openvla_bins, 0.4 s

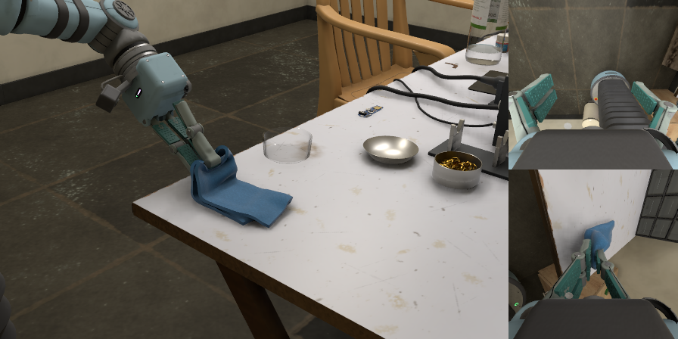R -64 -14 812, 58 79 -20, 46 -52 -72, 7. L -354 -458 1118, -1 89 45, 74 31 -59, 120. Camera 395, 0 -89 -45

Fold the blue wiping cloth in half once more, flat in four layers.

123 129 133 127 127 127 11 128 128 128 128 128 128 255
